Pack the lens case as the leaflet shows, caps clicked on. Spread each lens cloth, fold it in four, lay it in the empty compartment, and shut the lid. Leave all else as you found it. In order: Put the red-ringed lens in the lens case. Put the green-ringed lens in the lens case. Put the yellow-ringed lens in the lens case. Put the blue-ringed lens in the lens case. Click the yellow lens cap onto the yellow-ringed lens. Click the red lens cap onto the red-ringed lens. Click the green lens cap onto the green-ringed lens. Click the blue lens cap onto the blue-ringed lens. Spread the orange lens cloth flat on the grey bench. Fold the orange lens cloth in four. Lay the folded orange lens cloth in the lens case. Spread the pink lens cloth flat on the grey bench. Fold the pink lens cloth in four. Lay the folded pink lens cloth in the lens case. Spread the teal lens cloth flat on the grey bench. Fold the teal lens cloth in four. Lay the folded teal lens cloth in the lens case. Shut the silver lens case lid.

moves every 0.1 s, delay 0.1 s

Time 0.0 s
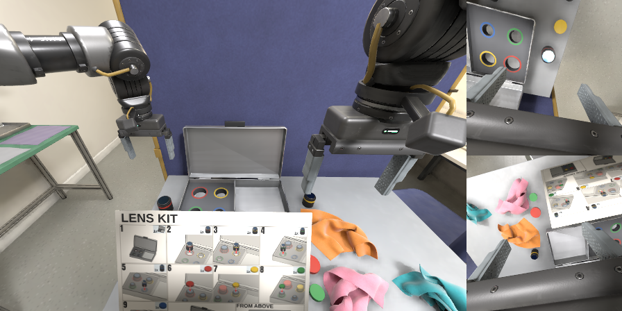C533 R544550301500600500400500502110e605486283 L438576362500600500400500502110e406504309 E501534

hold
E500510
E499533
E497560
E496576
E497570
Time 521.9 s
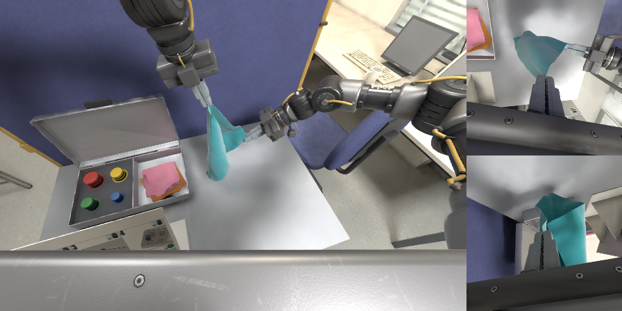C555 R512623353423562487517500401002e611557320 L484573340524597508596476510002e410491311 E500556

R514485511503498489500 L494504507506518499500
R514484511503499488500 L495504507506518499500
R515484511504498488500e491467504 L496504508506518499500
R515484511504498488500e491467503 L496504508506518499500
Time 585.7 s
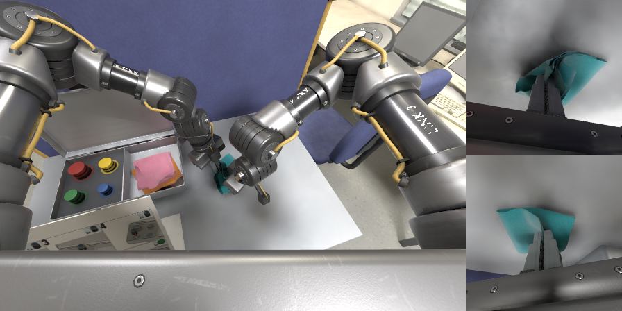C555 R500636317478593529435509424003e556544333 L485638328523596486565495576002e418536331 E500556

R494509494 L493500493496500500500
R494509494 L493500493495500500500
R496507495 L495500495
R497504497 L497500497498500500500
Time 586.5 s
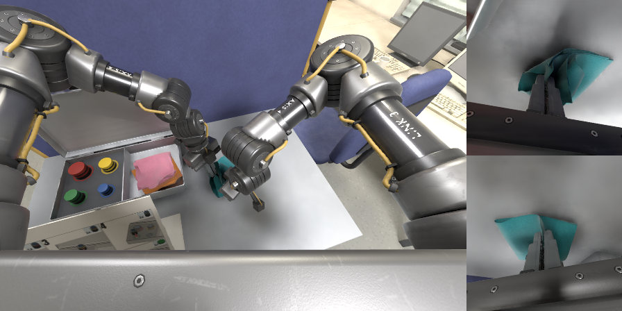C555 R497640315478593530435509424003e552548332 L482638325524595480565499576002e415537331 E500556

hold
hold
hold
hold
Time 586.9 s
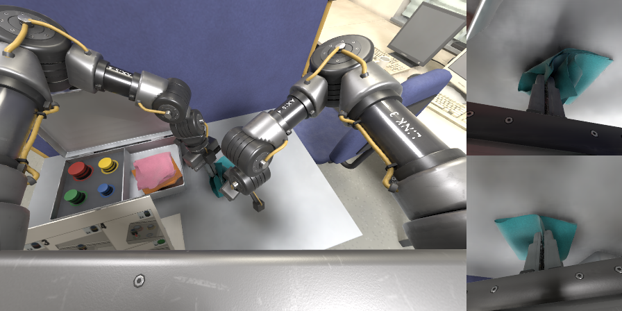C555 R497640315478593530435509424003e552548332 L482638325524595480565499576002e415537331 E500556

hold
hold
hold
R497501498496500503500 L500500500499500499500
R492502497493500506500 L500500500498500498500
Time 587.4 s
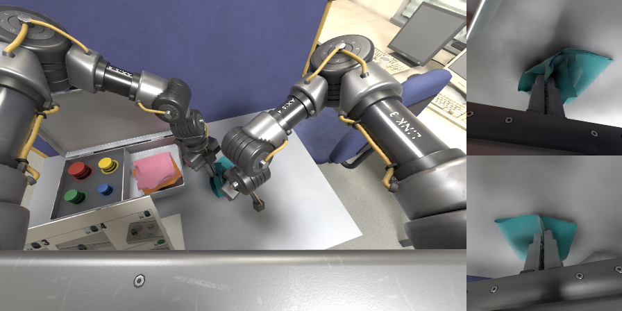C555 R497640315478593530435509424003e552548332 L482638325524595480565499576002e415537331 E500556

R488503496494500505500 L500500500496500497500
R486502495 L500500500496500496500
R487502494 L499500500497500496500
R489501494500500500515 L498500500498500497500
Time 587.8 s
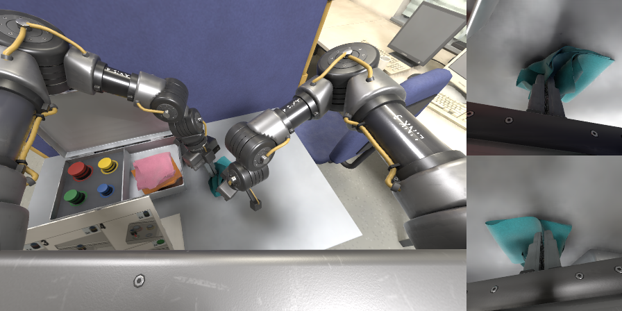C555 R493641313473593523435500424003e555551332 L482639325527593477565500576002e412539330 E500556

R492501494
R495500494500500500533
R496500493501500500500
R496499493501500499520
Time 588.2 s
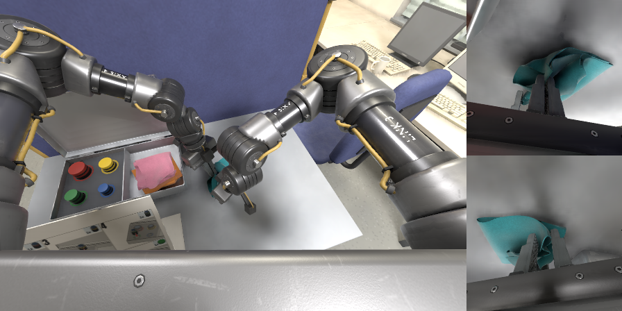C555 R490642311473594523435500424028e551552332 L482639325529592475565500576002e411540330 E500556

R497500493501500498500
R498501494501500497500
hold
hold
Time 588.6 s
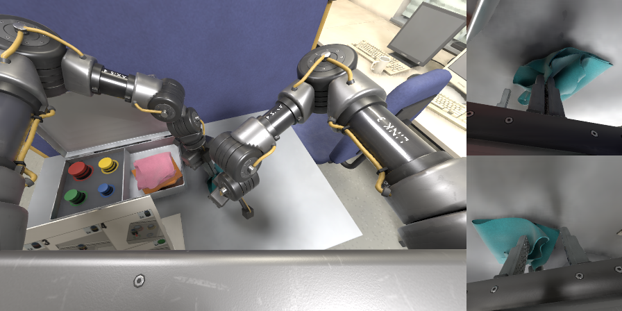C555 R489642308476594525435503424048e544551331 L482639325529592475565500576002e411540330 E500556

hold
hold
R497500499501499499505
R493500499
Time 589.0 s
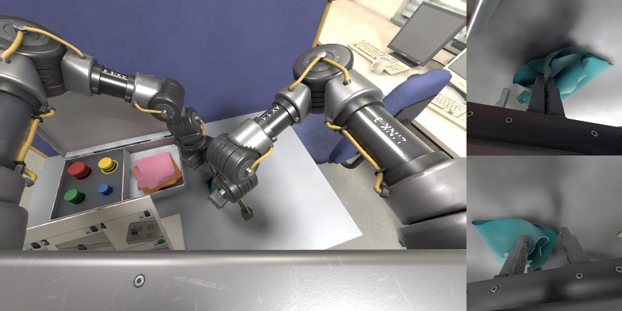C555 R489642308476594525435504424050e543551331 L482639325529592475565500576002e411540330 E500556

R491502499502499498500
R492503500502499498497
R495506500 L500501499
R498508501501500499500 L500502499
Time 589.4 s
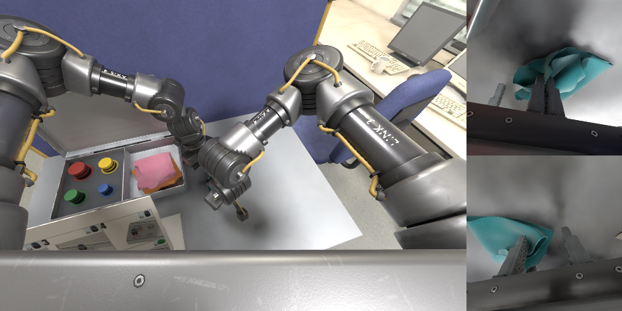C555 R486643308478594527436507423050e539551330 L482639325529592475565500576002e411540330 E500556

R500509501e496503499 L500503499
R500508500e497504499 L500503499
R500506500e500504500
R500504500500499500494 L500501499
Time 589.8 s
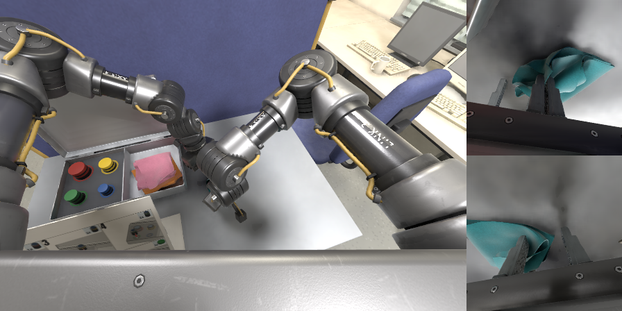C555 R485646308479594527436508423050e538553329 L482640325529592475565500576002e411540330 E500556

R501502501501500500500 L500500500
R502501502501500500494
R502500502501500499500
R502500503501500499494
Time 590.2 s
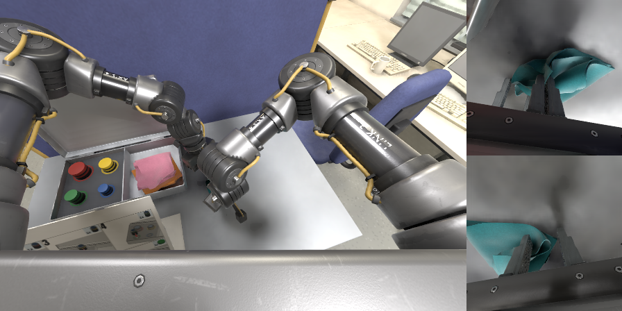C555 R486647309479594528437509423039e538554329 L482640325529592475565500576002e411541330 E500556

R502500502
R503500503500500500492
R503499503
R503499503500500500496
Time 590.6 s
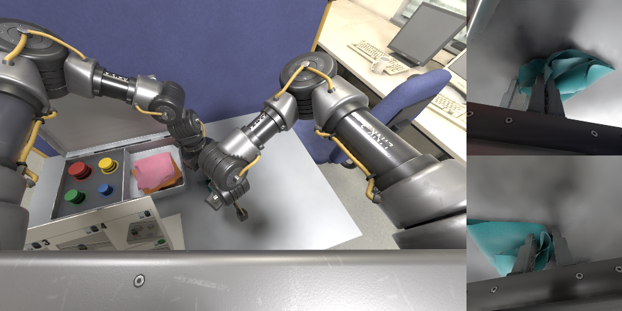C555 R487647310479594528437509423025e539554329 L482640325529592475565500576002e411541330 E500556

R502499502
R502500502500500500494
R502500503
R503500503500500500494
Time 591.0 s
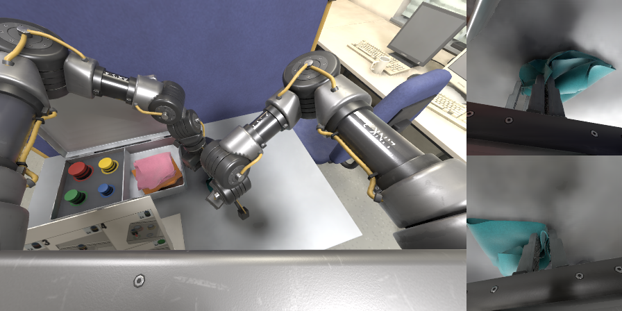C555 R488647311480594529437510423015e540553330 L482640325529592475565500576002e411541331 E500556

R503499503
R502499502500500500497
R502499502
R502500502
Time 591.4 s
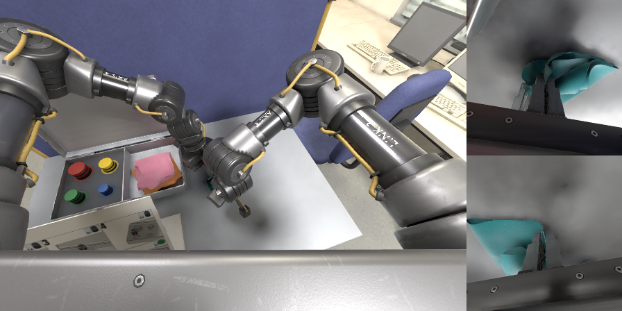C555 R489646312479594529437510423006e541553330 L482640325529592475565500576002e411541330 E500556

R502499503
hold
R501498501
R501498500
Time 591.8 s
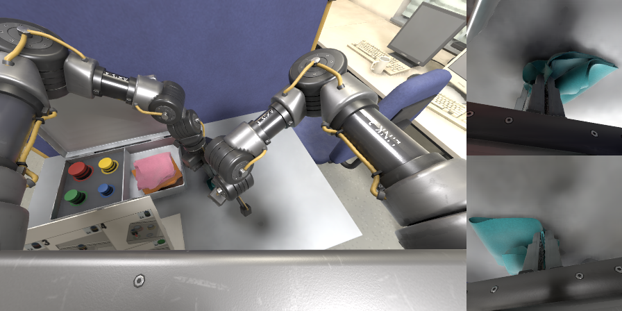C555 R489646313480594528437509423005e543553330 L482640325529592475565500576002e411541330 E500556

R501496501
R502493501
R504490500
R505488500
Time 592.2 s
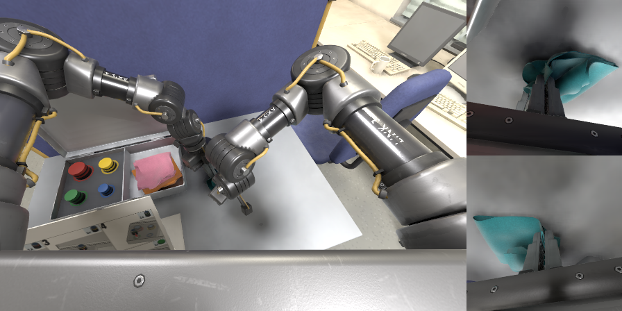C555 R490643313479594529437509423004e544550331 L482640325529592475565500576002e411541330 E500556

R505488500500500500495
R505488501
R505490500
R503493500
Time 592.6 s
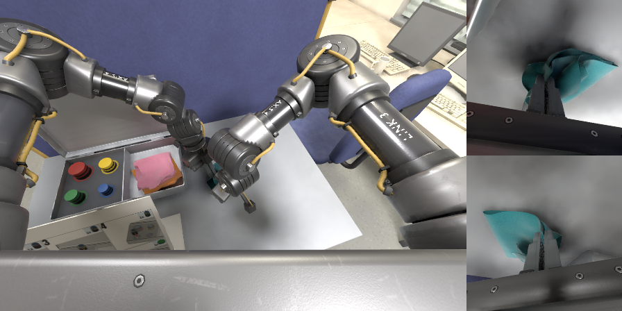C555 R492639313479594529437509423003e545547331 L482640325529592475565500576002e411541330 E500556

hold
R500499500
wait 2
L500500500
L497501501500502501500
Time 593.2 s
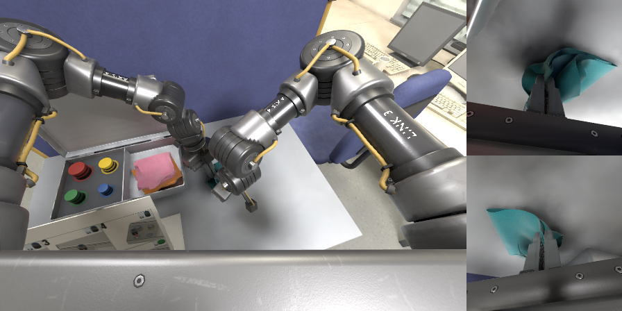C555 R492638313479594528437509423003e546546331 L482640325529592475565500576002e411541330 E500556

L493501501501503501514
L489501499502504502500
L487500496502505502528
L488497494502505502500
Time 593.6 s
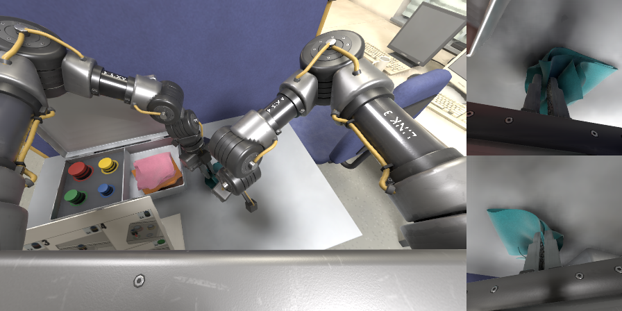C555 R492638313479594528437509423003e546546331 L479641325526593475568500573018e410540330 E500556

L489493494502505502517
L490486496502505503500e500481497
L492482500503505503512e503477497
L496482507503506503500
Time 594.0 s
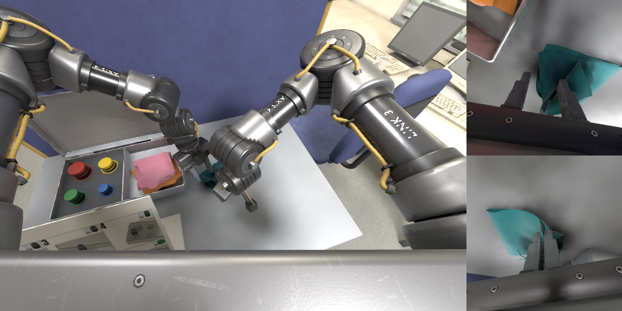C555 R492637313479594528437509423003e546545331 L475636323522595476573500568049e409535329 E500556

L501485515502505502511
L508493521502504502500
L514499525502503502511
L517506524
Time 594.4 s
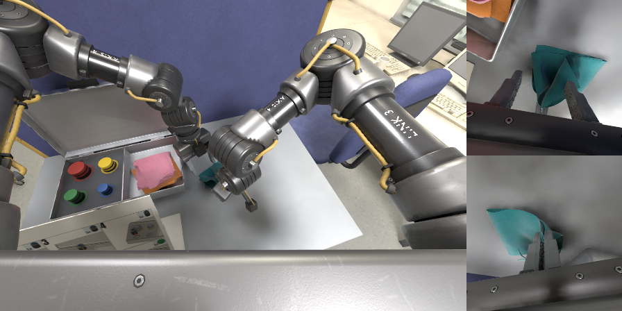C555 R492638313479594529437509423003e546545331 L476632329518596478577500563072e413529329 E500556

L516510521500500500506
L511512514
L506511509
L503507503501500500500
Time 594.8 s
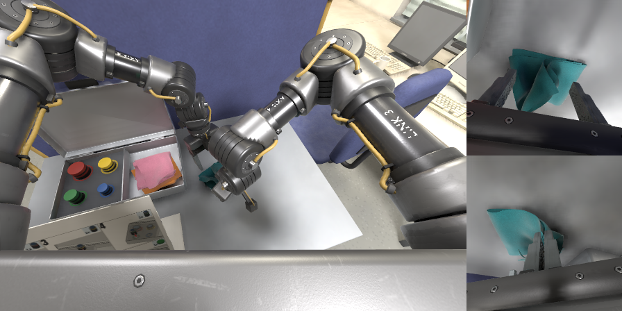C555 R492638313479594528437509423003e545545331 L481636336517596478578500563082e421532331 E500556

L501502501
hold
hold
hold
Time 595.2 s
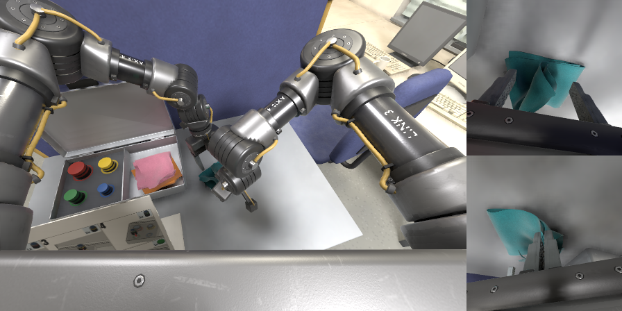C555 R492638313479594529437509423003e546545331 L482637337517596479578500563082e422533332 E500556

hold
L500500500500500500514
L501504497498500502500
L503509494496500505522
L503514492495500506500
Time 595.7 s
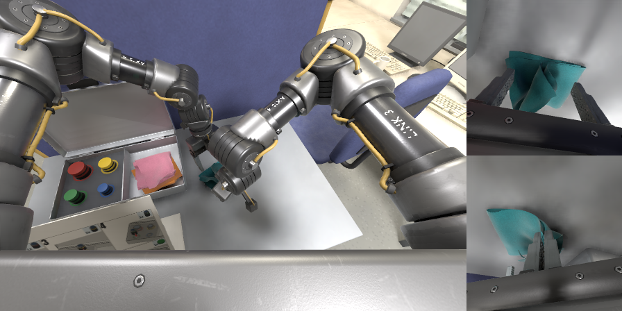C555 R492638313480594529437509423003e546545331 L482638336515596477578503563102e425534332 E500556

L502515492495500506500
L498513491
L493509491
L489505490
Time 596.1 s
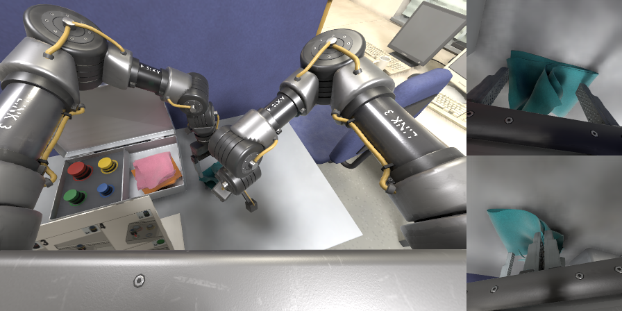C555 R492638313479594528437509423003e545545331 L481643332509596472577510563104e428538333 E500556

L488502490500500500490
L488500491e492496498
L489500491500500500479e492496498
L491500492e487499499
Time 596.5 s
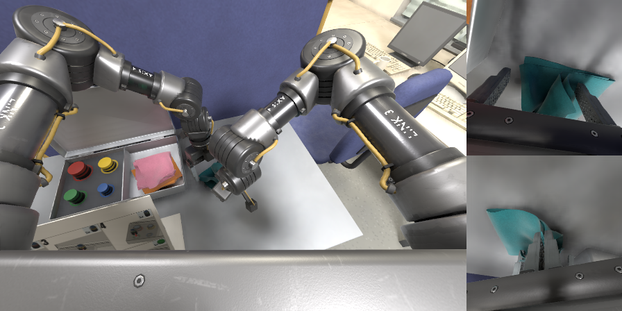C555 R492637313479594528437509423003e546545331 L478643329509596473577510563092e425538333 E500556

L492501492501500499486e484505499
L494502492502500498500
L496502492502500498490
L498500492502500498500
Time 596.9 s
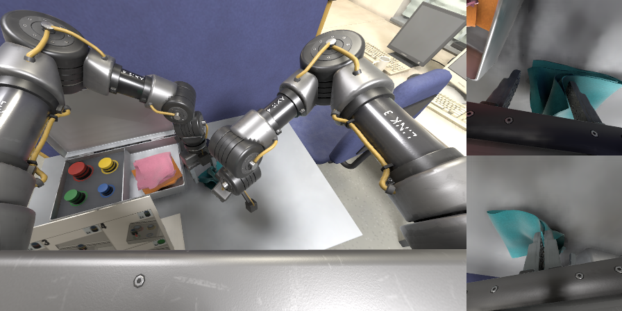C555 R492638313479594528437509423003e546546331 L475645326511596474577508563064e420539332 E500556

L499499492501500498492
L498499492501500498500
L498499493501500498500
hold
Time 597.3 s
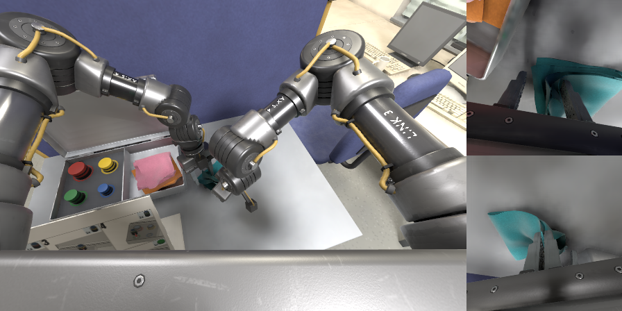C555 R492638313479594528437509423003e546545331 L474644323514596476578505563053e416539332 E500556

hold
hold
R501497500 L501500499
R502494499 L502500498500500499504
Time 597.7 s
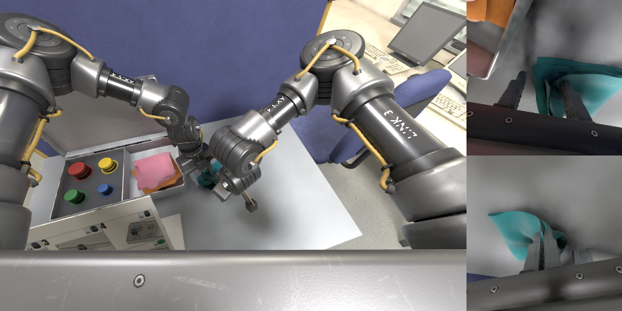C555 R492638313479594528437509423003e546545331 L474644323514596476578504563053e415539331 E500556

R502490499 L503500496500500498500
R503488499 L504500495500500497500
R503487499 L505500495
R503487498 L505500495500500498500
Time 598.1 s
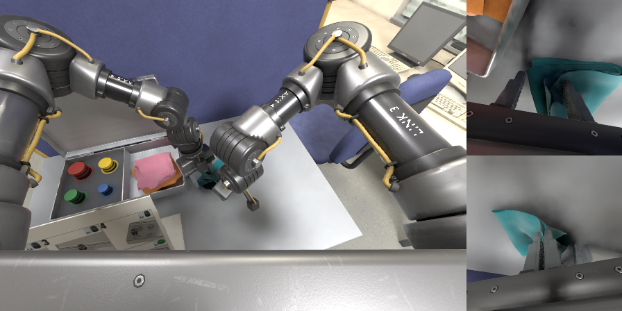C555 R494633313479594529437509423003e546541331 L475644321517596476578502563057e414540331 E500556

R502490499 L504499496500500498497
R501493499 L502499497
hold
hold
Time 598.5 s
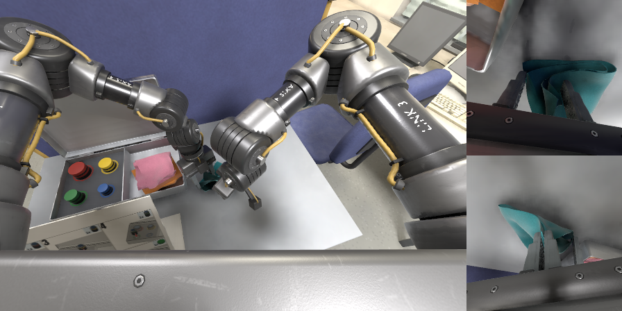C555 R494631313479594529437509423003e547539331 L476644320519595476578500563054e413541331 E500556

hold
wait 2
L500500499500500500510
L499500496501496500500
L498500492502491501508
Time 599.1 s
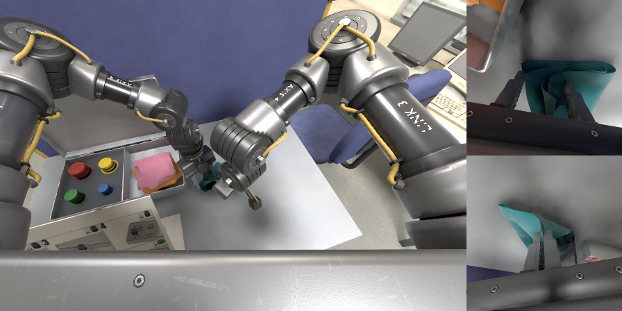C555 R494631312479594528437509423003e546538331 L476644320519595476577500563063e413541331 E500556

R500499500499499501500 L497500490503489500500
R500499500498499502500 L498501490505489499496
R500499501497499503500 L499502493507490497500
R500500501496499503500 L500504495508492496495
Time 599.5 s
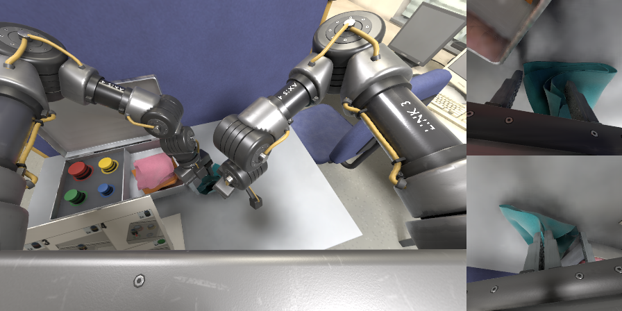C555 R494630313477594526437506422003e550539332 L475645316523596486566495575062e408543330 E500556

R500500501496499503500 L500506497507495496500
R500501500496499503500 L500506499506498496492
R500502499 L500504501504500497500
R500504499 L501503502502500498493
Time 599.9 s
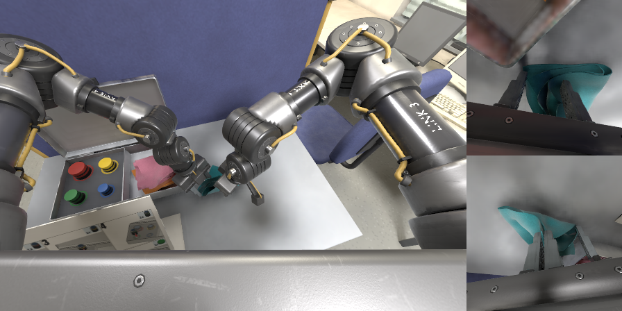C555 R494631313473594521438500421003e556542332 L475646316529596495563485577052e404546329 E500556

R499504499 L502502503
R499505500e497502500 L503502503500500500495
R499505499e497502500 L503502504
R500505499e499502499 L503502504499500501493
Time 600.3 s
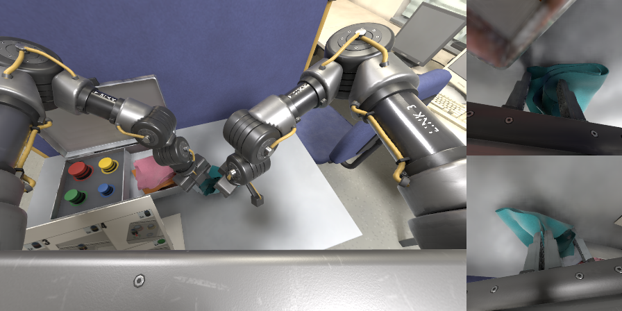C555 R494633312474594521438500421003e556544333 L476647317529596495563485577040e405547329 E500556

R499504499 L503503503498500501500e507499502
R499504499 L503502503498500502494
R499501500 L503502504
R500502500 L503501504499500501494
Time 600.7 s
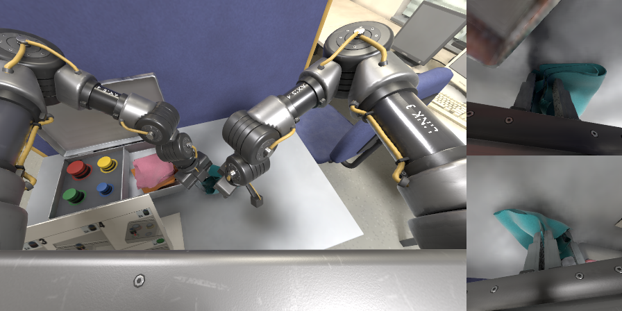C555 R493633312473594521438500422003e555543332 L477646318527596493563488577027e408544330 E500556

L502501503
L502500503499500501493
L503500503499500501500
L503500504499500501494
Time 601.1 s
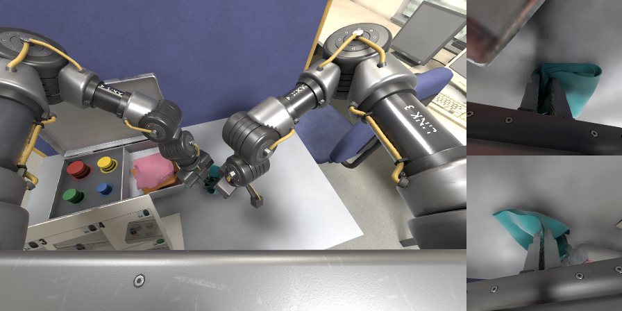C555 R493633312473594521438500421003e555543333 L478646319526596492563489577016e409544330 E500556

L503500503
L502500503499500501495
L502499503498500501500
L502499503498500502500
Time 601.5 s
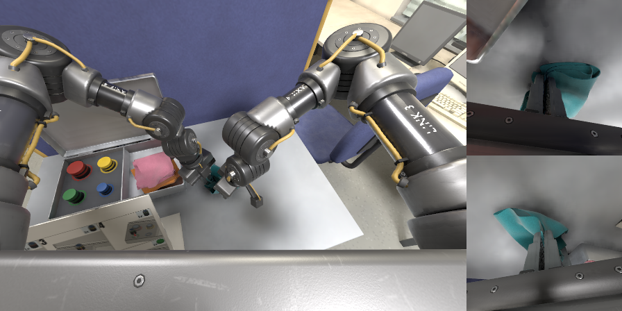C555 R493633312473594521438500421003e555543333 L479645320525596490563491577005e411543331 E500556

L502499503498500502500
L502498501498500501500
L501498501498500501490
L501497501
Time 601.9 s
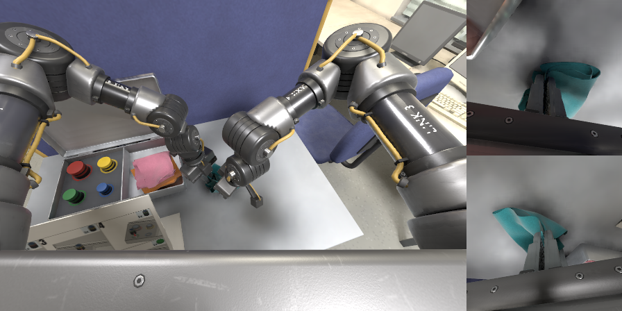C555 R493633312473594521438500421003e555543332 L479645321523597488563495577004e412542331 E500556

L501495501
L501492502
L501489503
L501486504
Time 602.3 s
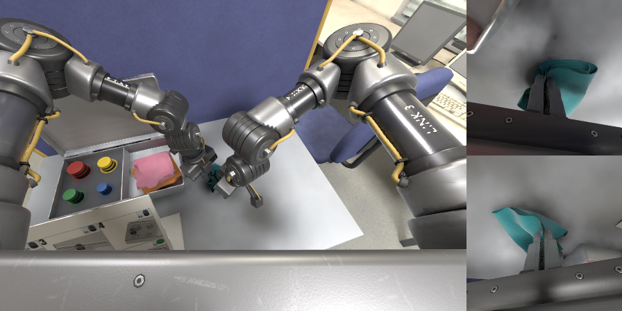C555 R493633312473594521438500421003e555543332 L480642322523597488563495577004e412540331 E500556

L502485504
L502485505
L503486505
L502488504
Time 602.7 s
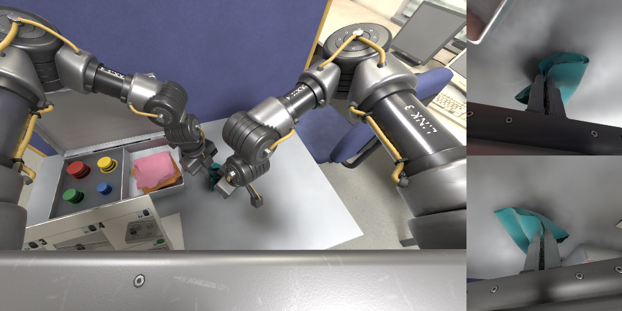C555 R493633312473594521438500421003e555543332 L480636323523597488563495577004e412536330 E500556

L501492502
Le502494500
hold
hold
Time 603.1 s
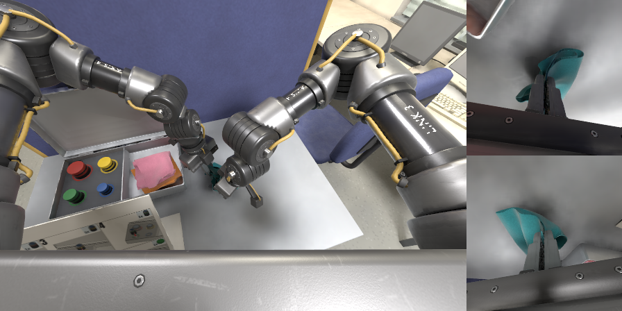C555 R493634312473594521438500421003e555544332 L481635324523597488563495577004e413534330 E500556

hold
hold
R501497503500499500500 L502497503
R504493506 L504493506
R507488511500499500500 L506488511500499500500
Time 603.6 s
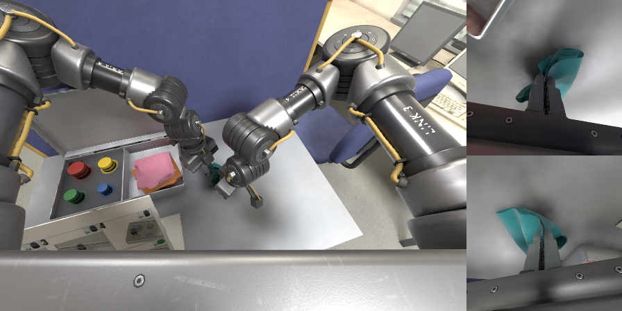C555 R494633313473594521439500421003e557543333 L481635325523597488563495577004e414533330 E500556

R510485514500498500500 L507485514500498500500
R510483516 L507483516500498500500
R509483515500497500500 L505483515500497500500
R506482516500495500500 L503482514501495500500
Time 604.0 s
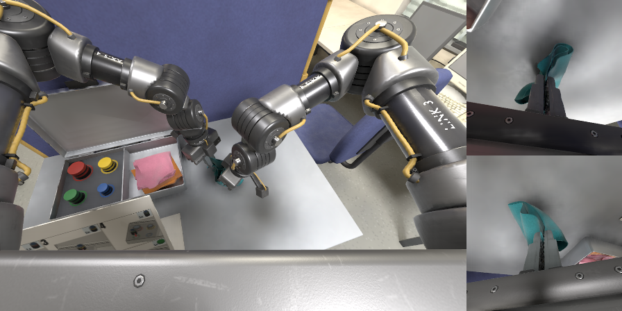C555 R497628318473594520440500420003e565539333 L483629330523597488561495579004e414529330 E500556

R504482516501493500500 L501482514501493499500
R503482517501492500500 L499482514501492499500
R502482517501492499500 L497482513501492499500
R499482517501492499500 L495482512501492500500
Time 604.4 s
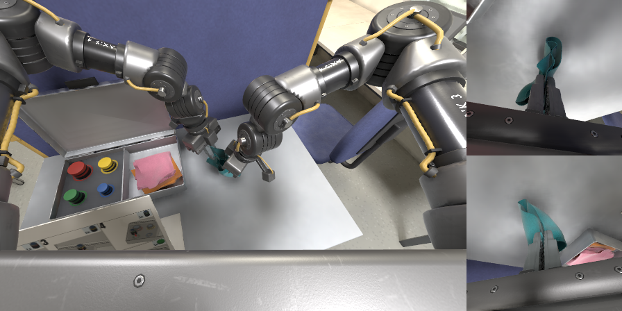C555 R498621323471594519447501415003e571535332 L484623335525596491555494583004e413526329 E500556

R496483515501491499500 L492483510501491500500
R492484515501490499500 L488484509501489499500e487489493
R488485514502489500500 L485485507502488499500
R485486513502488500500 L483486506502488499500
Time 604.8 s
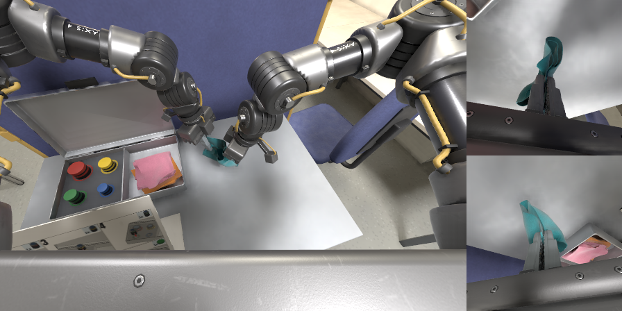C555 R497615330471594516457502410003e574531331 L481616339526596495544492589004e409522326 E500556

R484486513502487499500 L481486505502488499500
R484486513502488499500e489488498 L481486505502488499500
R484486512502488499500 L482487505502489499500
R488489509502491500500 L485489504501491499500
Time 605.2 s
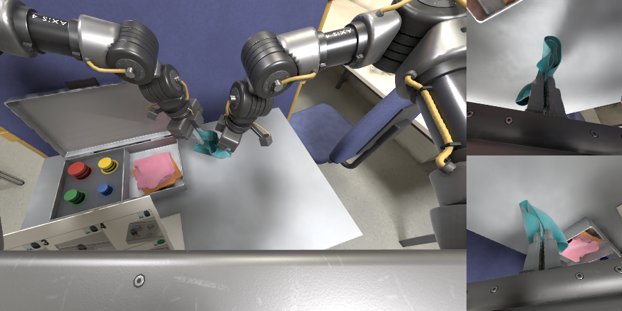C555 R491609335469594513474505403003e570526330 L473610342528596503527489596004e399519322 E500556

R492492506501494500500 L490492503501494500500
R497497503501497500500 L495496501
L499499501500499500500
L500500500
